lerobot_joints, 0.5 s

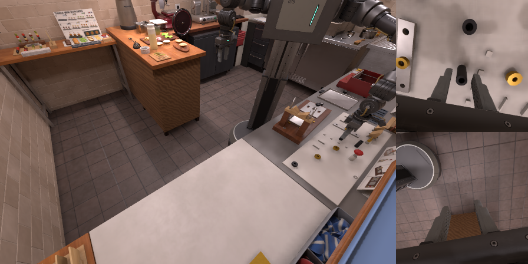R joints 113 53 -112 124 -79 9 96, 432 -350 1182, 0 0 -100, 90 -45 0, 42. L joints 79 44 -123 78 -49 0 10, 512 428 909, 0 0 -100, 89 -45 0, 34. Torso joints 935. Base. Camera 1437 -86 1580, -65 -27 -71, -39 92 0
{"right_j1.pos": 112.5, "right_j2.pos": 53.4, "right_j3.pos": -112.2, "right_j4.pos": 124.4, "right_j5.pos": -79.3, "right_j6.pos": 8.8, "right_j7.pos": 95.7, "right_grip.pos": 38, "left_j1.pos": 79.0, "left_j2.pos": 43.9, "left_j3.pos": -122.8, "left_j4.pos": 77.6, "left_j5.pos": -49.0, "left_j6.pos": 0.0, "left_j7.pos": 9.6, "left_grip.pos": 31, "t1.pos": 934.9, "forward.pos": 0.0, "left.pos": 0.0, "turn_left.pos": 0.0}

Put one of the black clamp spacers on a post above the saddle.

{"right_j1.pos": 112.5, "right_j2.pos": 53.4, "right_j3.pos": -112.2, "right_j4.pos": 124.3, "right_j5.pos": -79.3, "right_j6.pos": 8.8, "right_j7.pos": 95.7, "right_grip.pos": 38, "left_j1.pos": 78.5, "left_j2.pos": 43.6, "left_j3.pos": -122.8, "left_j4.pos": 77.0, "left_j5.pos": -48.7, "left_j6.pos": 0.1, "left_j7.pos": 9.4, "left_grip.pos": 0, "t1.pos": 934.9, "forward.pos": 0.0, "left.pos": 0.0, "turn_left.pos": 0.0}
